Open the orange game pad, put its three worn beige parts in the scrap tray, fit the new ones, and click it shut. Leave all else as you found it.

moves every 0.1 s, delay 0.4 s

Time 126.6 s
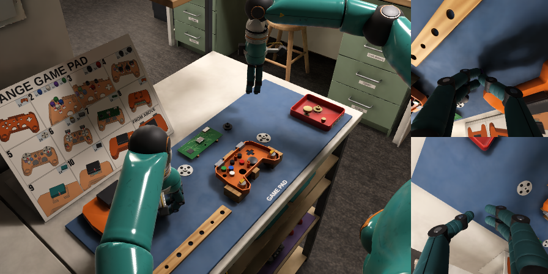C541 R532653484500600500498500400019t500481646i512518647m488517647e604597462 L475668386502598520402506484000t500506645i512494646m488495646e474620301

hold
hold
hold
L500490499
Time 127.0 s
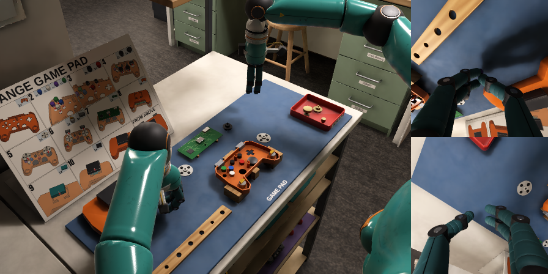C541 R532653484500600500498500400019t500481646i512518647m488517647e604597462 L475666386502598520402506484000t500506645i512494646m488495646e474619301

L501480499
L503471502
L507468506
L517474514
L528484522
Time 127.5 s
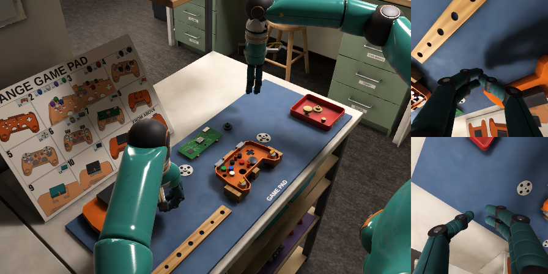C541 R532653484500600500498500400019t500481646i512518647m488517647e604597462 L475663386503598520402506484000t500506645i512494646m488495646e474618301

L536493529500499501500
L540499532
L543501532
L544501530
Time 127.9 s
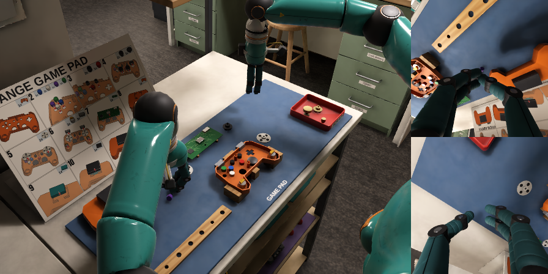C541 R532653484500600500498500400019t500481646i512518647m488517647e604597462 L480652390502598520402506484000t500506645i512496646m488495646e474613305

L538506526500499499500
L529513521
L518520513
L508523505
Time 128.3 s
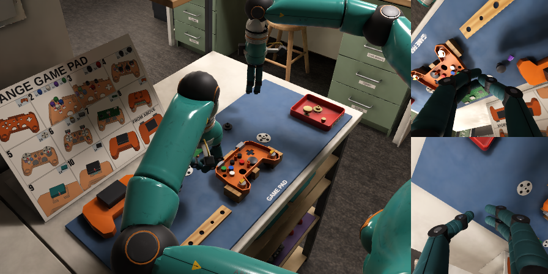C541 R532653484500600500498500400019t500481646i512518647m488517647e603597462 L498651404501598520402505483000t500506645i512496646m488495646e477612320

L502519501
L500513501
hold
L500502500
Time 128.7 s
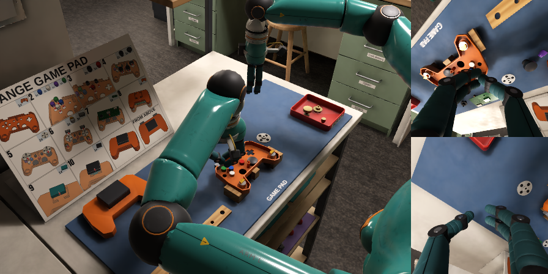C541 R532653484500600500498500400019t500481646i512518647m488517647e603597462 L509657411502598519402505482000t500506645i512496646m488495646e481614332

hold
hold
hold
hold
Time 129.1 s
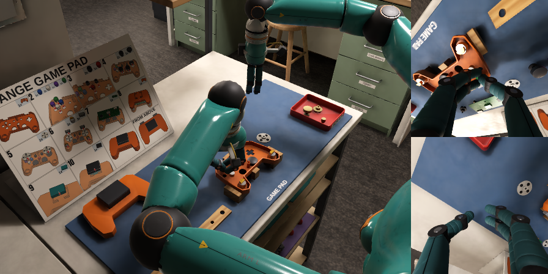C541 R532653484500600500498500400019t500481646i512518647m488517647e604597462 L509662412502598520402506482000t500506645i512496646m488495646e481618332

hold
L498491499t500499500i500500499m500499500
L495482498499501500500t500504500i500496500m500496500
L486479496497502501500t500508501i500492501m500492501
L475481494495503501500t500509501i500491501m500492501
L464489491493505501500
L457498489491506501500
